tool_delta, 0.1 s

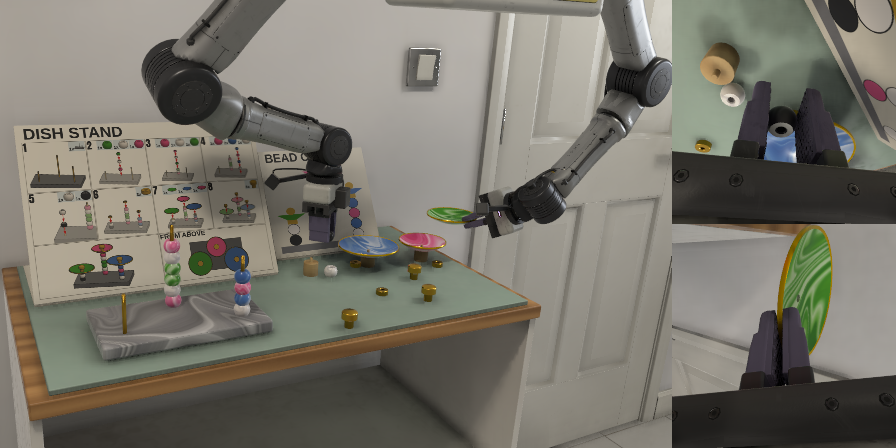R 321 421 1462, -66 46 59, -34 -89 31, 4. L -4 409 1280, 1 100 0, 30 -1 95, 23. Base. Camera 1304, 2 29 96, 100 -5 0

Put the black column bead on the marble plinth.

R500500500500500500496 L504487465501500510477 B500500500
